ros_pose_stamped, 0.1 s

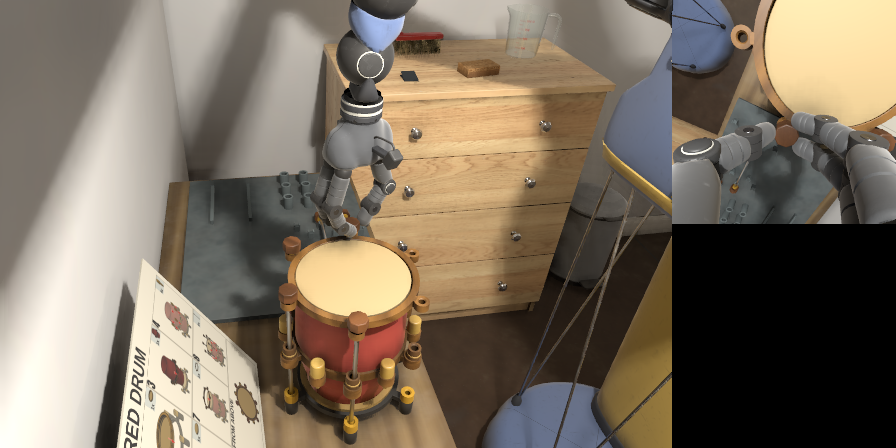R 694 -31 272, 1 0 -100, 93 36 1, 16, tips 0 -20 176, 15 17 177, -15 20 178. Base. Camera 889 672 782, -19 -79 -58, -98 21 3
pose: {position: {x: 0.6944, y: -0.0314, z: 0.2718}, orientation: {x: 0.563, y: 0.826, z: 0.006, w: 0.004}}
gripper: {position: 0.0165}
thumb: {thumb_x: 0.0000, thumb_y: -0.0204, thumb_z: 0.1756}
index: {index_x: 0.0152, index_y: 0.0169, index_z: 0.1767}
middle: {middle_x: -0.0152, middle_y: 0.0203, middle_z: 0.1775}
base: {forward: 0.0000, left: 0.0000, turn_left: 0.000}

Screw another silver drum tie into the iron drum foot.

pose: {position: {x: 0.6949, y: -0.0317, z: 0.2725}, orientation: {x: 0.563, y: 0.827, z: 0.006, w: 0.005}}
gripper: {position: 0.0186}
thumb: {thumb_x: 0.0000, thumb_y: -0.0217, thumb_z: 0.1758}
index: {index_x: 0.0152, index_y: 0.0190, index_z: 0.1769}
middle: {middle_x: -0.0152, middle_y: 0.0225, middle_z: 0.1777}
